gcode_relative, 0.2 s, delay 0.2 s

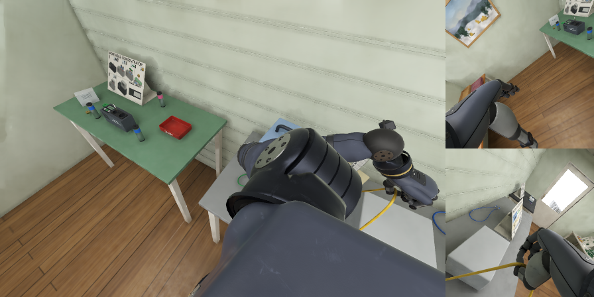R -207 -508 382, -20 -8 -98, -98 -4 21, 0, tips 17 41 107, 19 50 108, 7 45 63, -11 43 56, -22 42 51. L 430 217 576, 0 0 -100, -100 0 0, 96, tips 15 12 123, 21 -106 124, 4 -106 125, -13 -107 122, -28 -104 102. Base. Head -58 50. Camera 91 -67 846, 34 -54 -77, -85 -53 0

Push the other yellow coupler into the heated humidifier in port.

T1 G91 G1 X-3.2 Y5.1 Z0.8 A0.1 B-0.4 C0.5 S0.1
